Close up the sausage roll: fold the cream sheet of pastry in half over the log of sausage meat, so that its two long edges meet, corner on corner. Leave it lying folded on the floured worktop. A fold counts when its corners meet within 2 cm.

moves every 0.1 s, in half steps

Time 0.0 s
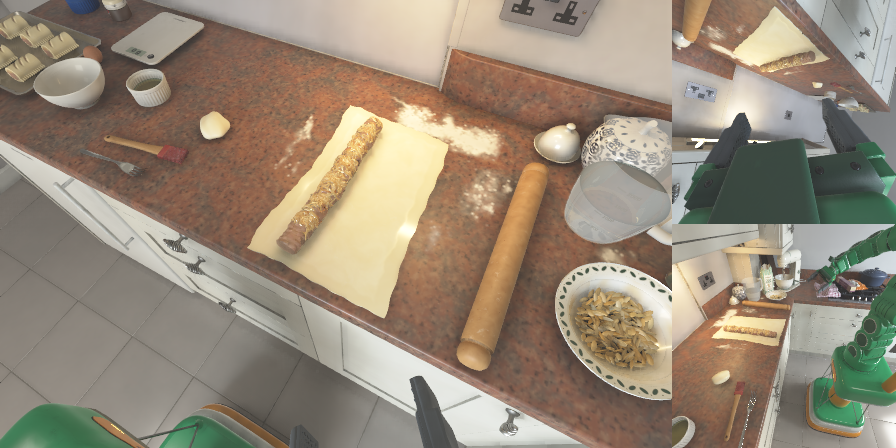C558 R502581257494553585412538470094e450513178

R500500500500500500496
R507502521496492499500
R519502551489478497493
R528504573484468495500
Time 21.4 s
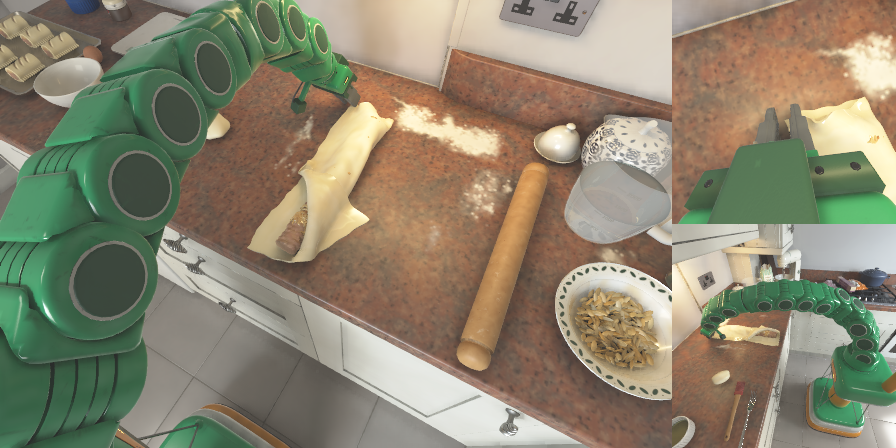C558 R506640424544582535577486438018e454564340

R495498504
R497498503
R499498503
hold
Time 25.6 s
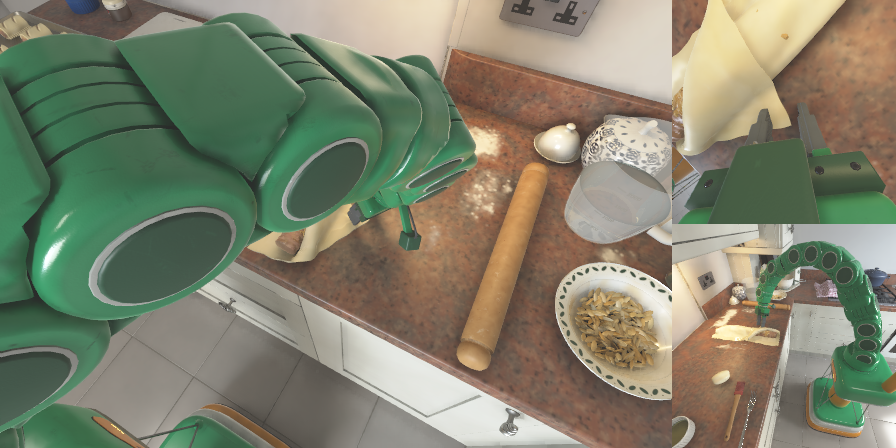C558 R508642344473592528585510551035e490536289

R498508494498500501494
R497508491498500501487
R494506489
R492506490496500501491
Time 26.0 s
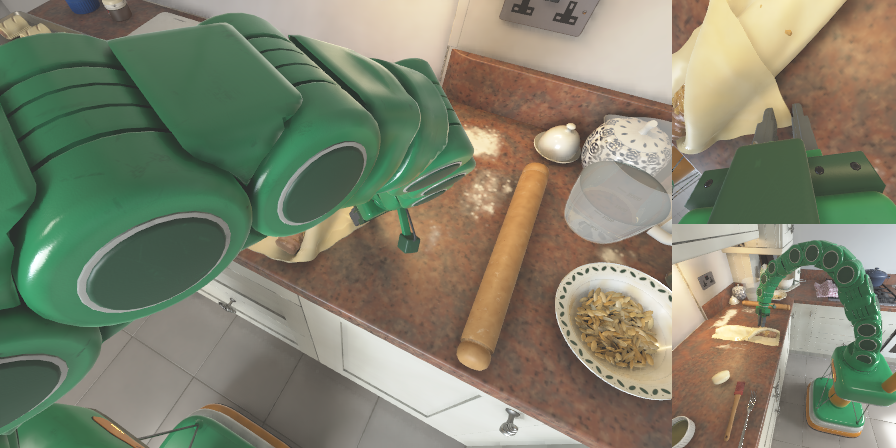C558 R507642343473592528585509552023e490536288

R493506492
R496504495498500501493
R494504496500500500493
R495504497500500500500
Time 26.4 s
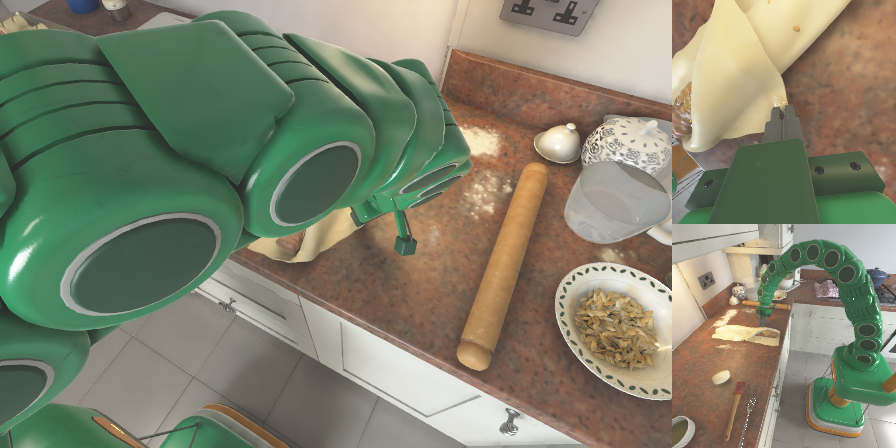C558 R506642342472592527585510551005e489535287

R494504496
R494504496
hold
hold
hold
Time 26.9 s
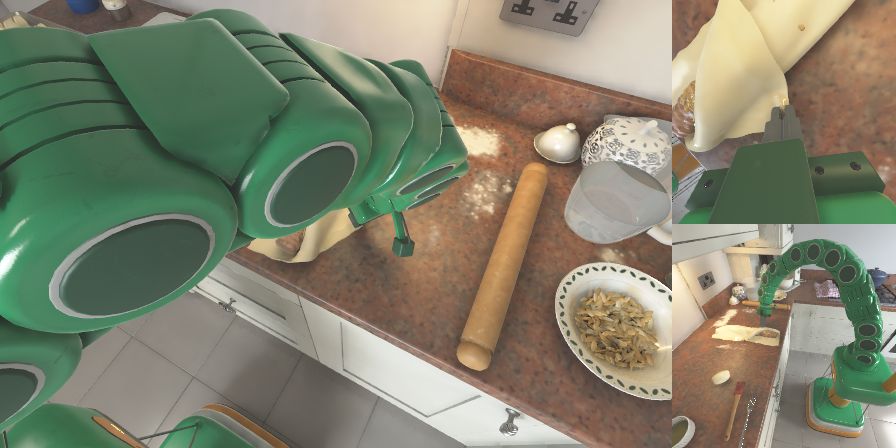C558 R505642341472592527585510551005e489535287

R495486497501504497500
R490466495501510496500
R484446495502514493500
R477438493501518491500
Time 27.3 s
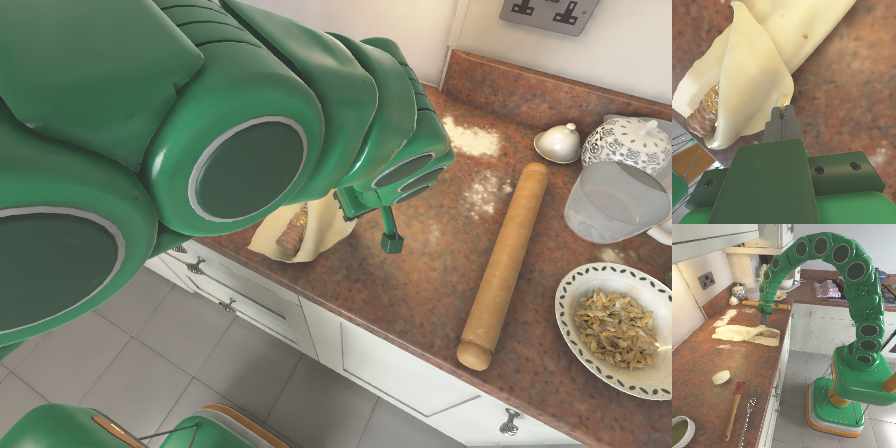C558 R502634340479593530589506544005e483529284

R470428493503522489500e417436479
R462422494503524489500
R451424491501524489500
R441430492500524487500
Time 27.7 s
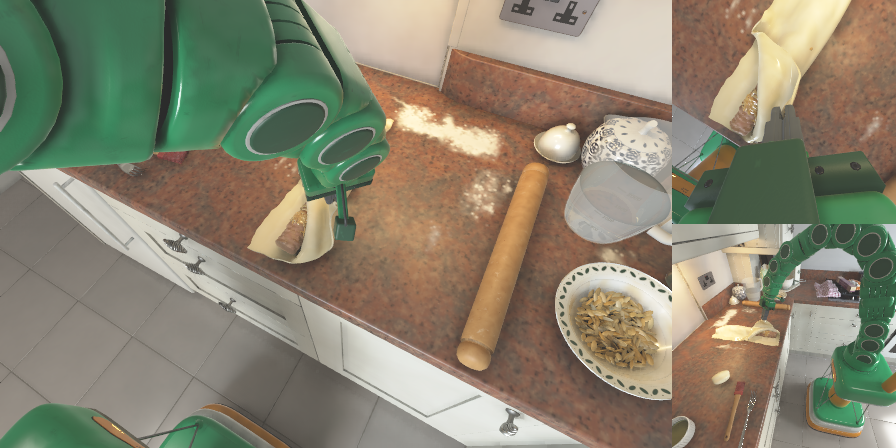C558 R493618338494594534596497527005e462515279

R426452493500526487500
R413476493497528486500
R406494495496528487500
R406508497496526489500
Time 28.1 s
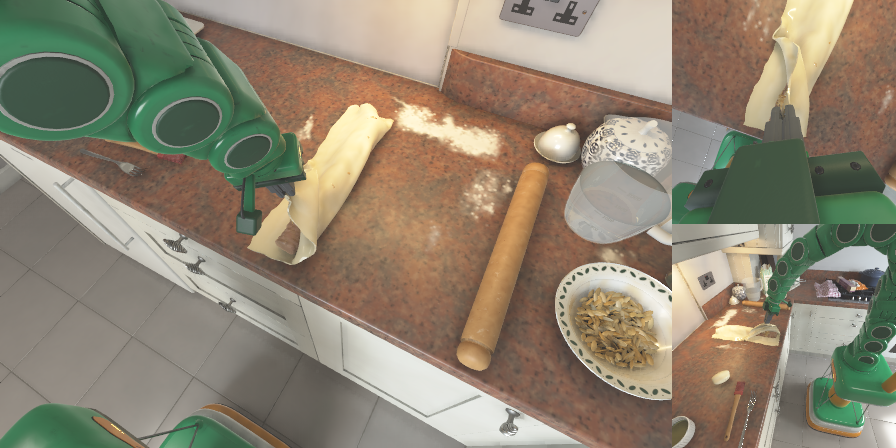C558 R474614337511594533599486506005e432508278

R408528497497524491500
R420538499497520491500e382530526
R451526499498512494500
R485508499
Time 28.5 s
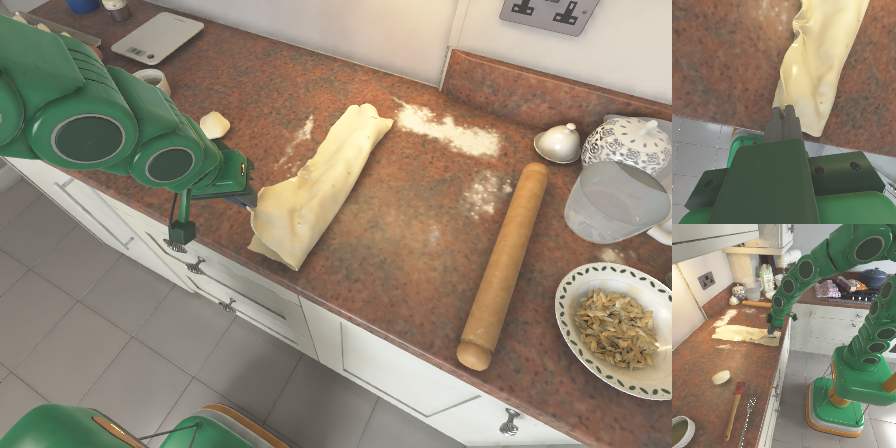C558 R461620336520593530598480494005e409513283

hold
hold
hold
hold
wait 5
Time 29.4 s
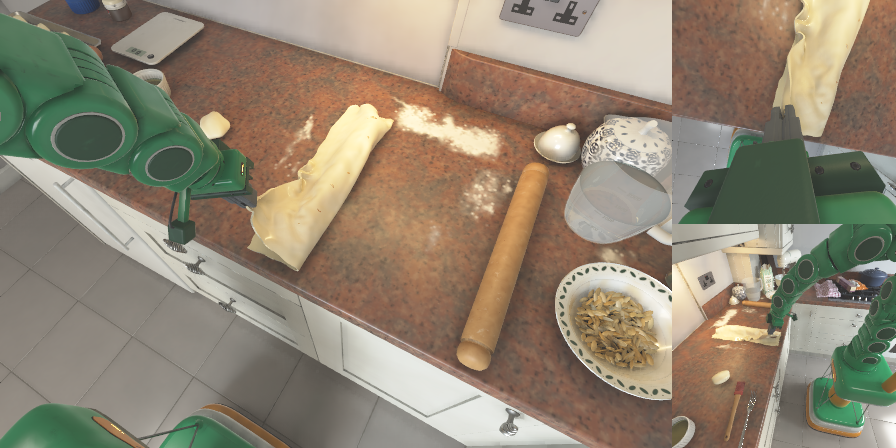C558 R461620336520593530598481494005e409513283

R499504498
R492522488499506496500
R484544478498510494500
R482556477496512495500
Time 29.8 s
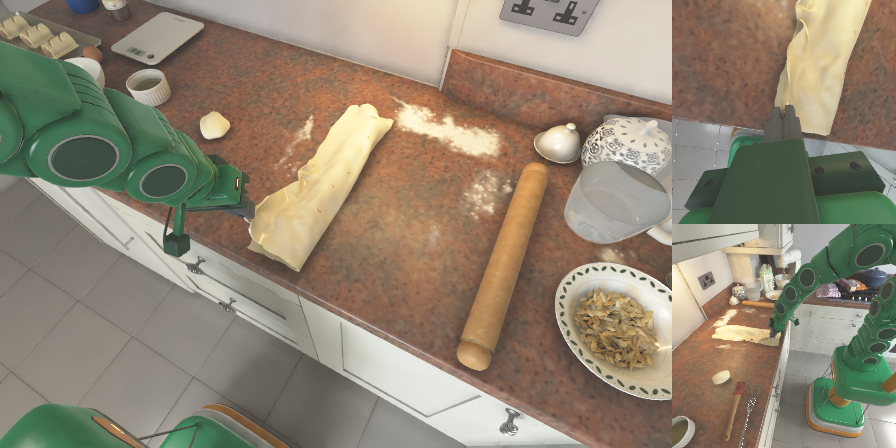C558 R459627333524593528597478490005e407515284

R486558475496512495500
R491552480499510496500
R495546485499508496500
R497540486497506497500
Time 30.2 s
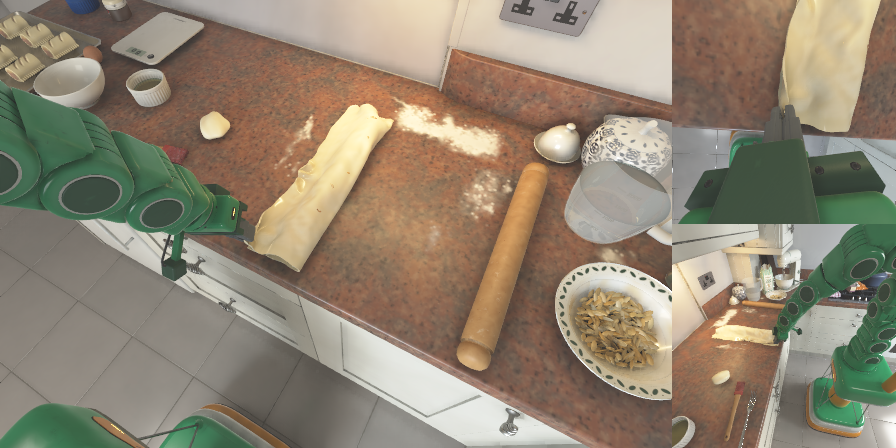C558 R457637330528593525596476484005e405521288

R501532489499506496513
R498518494
R496506499
R494498502
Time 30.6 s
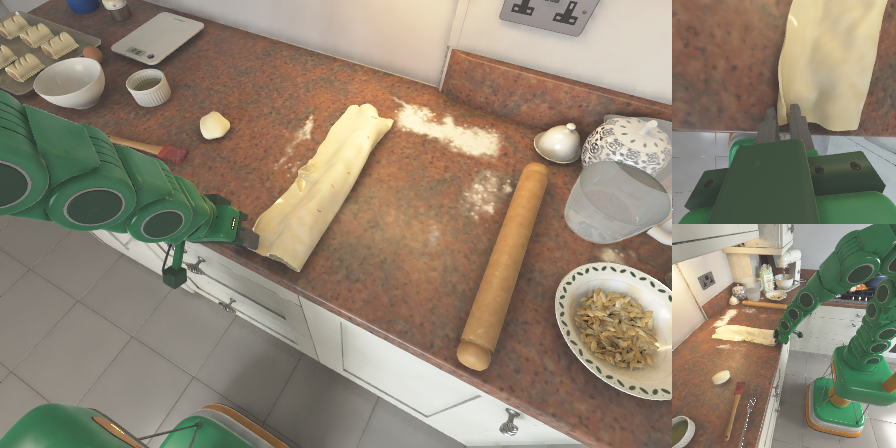C558 R456641329530592524595474481018e405524290

R494498502
hold
hold
hold
R500498500501500502500
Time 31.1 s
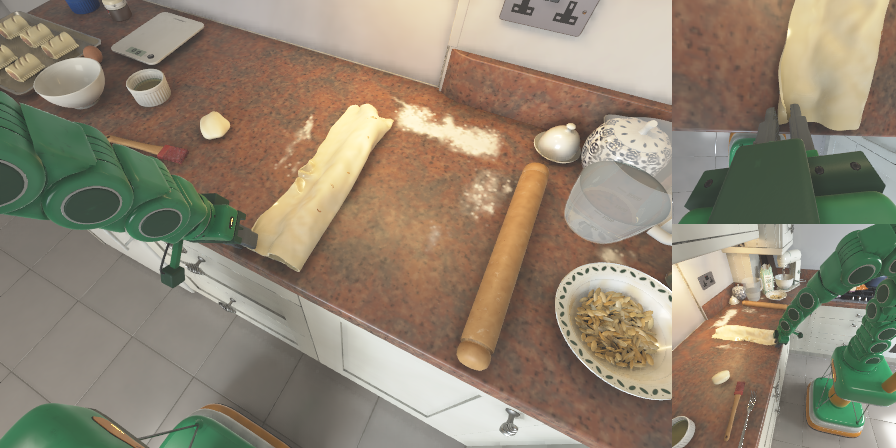C558 R456641329530592524595474481018e404524290

R498486501502502512500
R497474503505504522500
R492482509507506527500
R487498511508508529500
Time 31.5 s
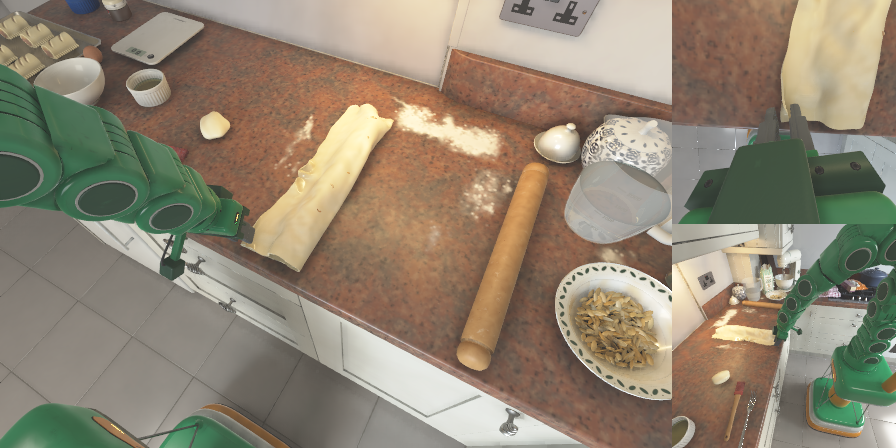C558 R454638330516595527597490477018e412519286

R490512508506506523500
R497518503503504514500
R498518501503504508500
R500512500
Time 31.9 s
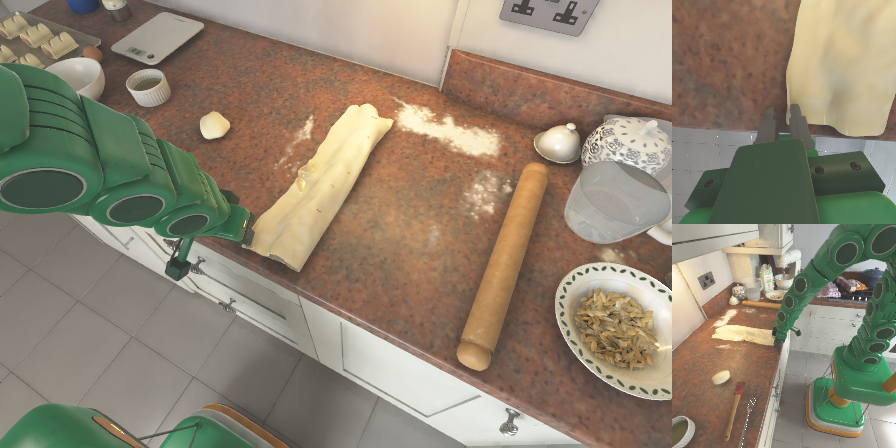C558 R453641331508595529596500474018e423520286

R499500498
R499486498500500500505e482494497
R500466500
R500446500500500500512
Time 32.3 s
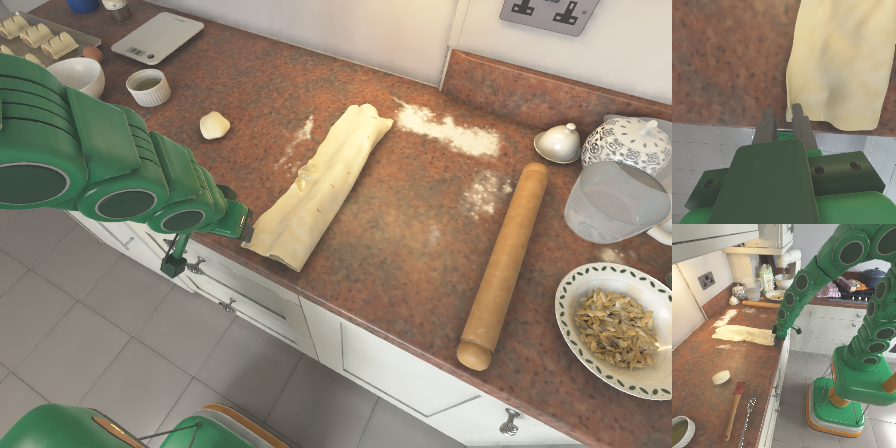C558 R453636331508595529596500473030e420518284

R497434499
R496428499502502499513
R491426499504506499500
R488428496506510498512
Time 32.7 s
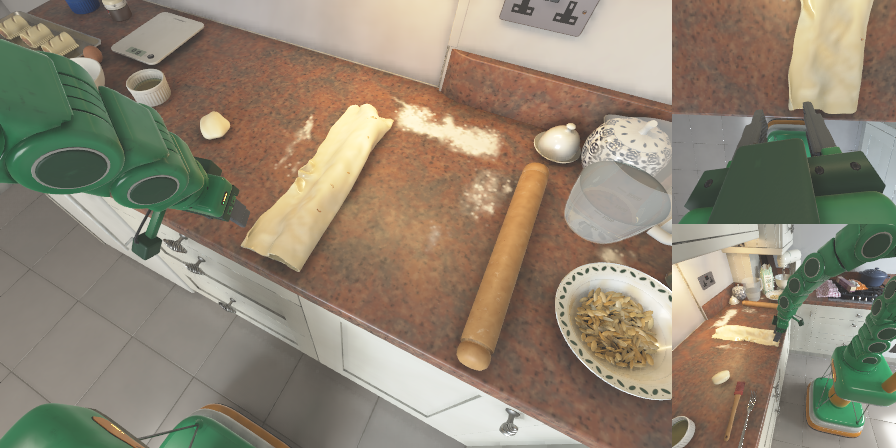C558 R452620330510595531595499470055e409512278

R482432491508514499500
R484438490509514497500e438486459
R489464493506510498500
R495488497
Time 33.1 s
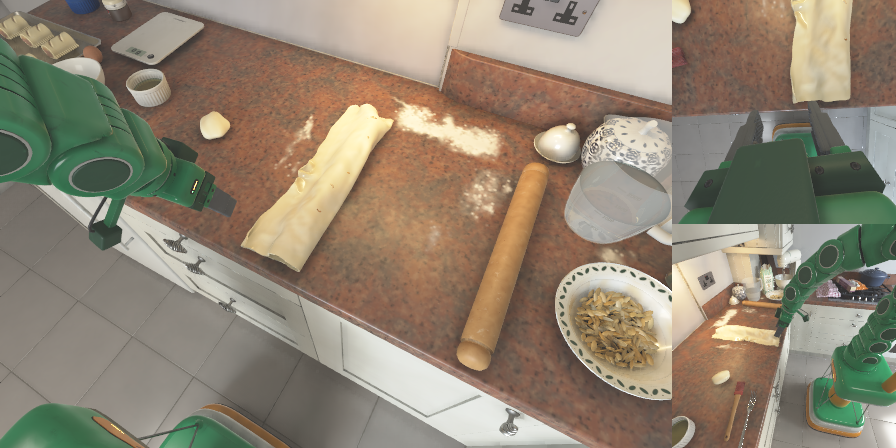C558 R449610329514593534593500463060e397509270

hold
hold
hold
hold
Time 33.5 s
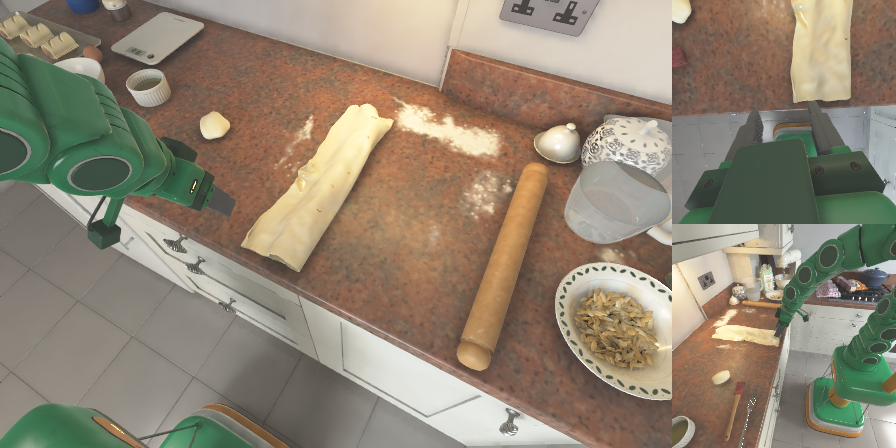C558 R449610329514593534593500462060e397509270

hold
hold
hold
hold
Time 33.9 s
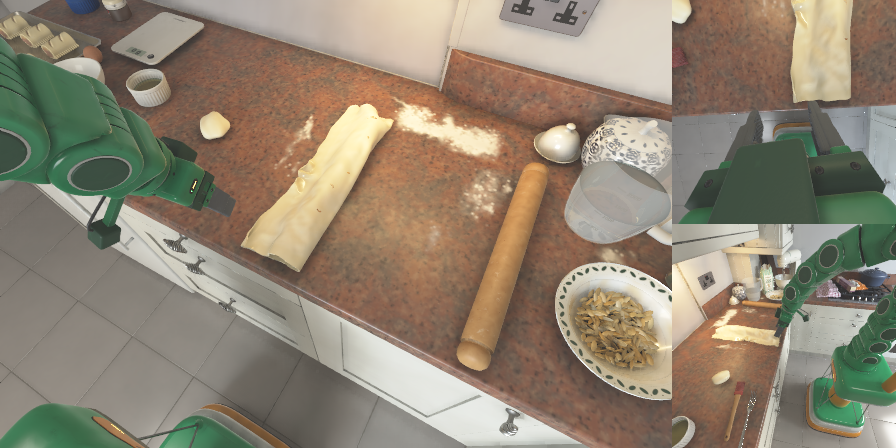C558 R449610329514593534593500462060e397509270

done
